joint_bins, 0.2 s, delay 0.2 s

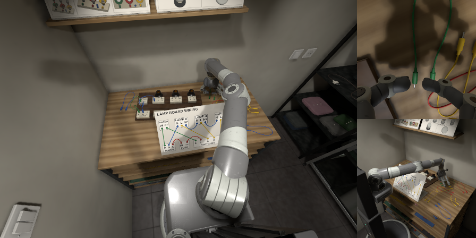R joints 32 85 54 40 137 -84 -36, 795 -249 41, 3 -15 -99, -44 -89 12, 19, tips 0 -22 158, 30 124 158, 0 19 160, -30 124 158. Torso joints 838. Base. Head -9 55. Camera 11 145 876, 56 -9 -82, -16 -99 0

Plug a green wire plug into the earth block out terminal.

127 133 127 124 126 131 126 30 128 128 128 128 128 128 128 128 128 128 128 128 128 128 128 128 128 128
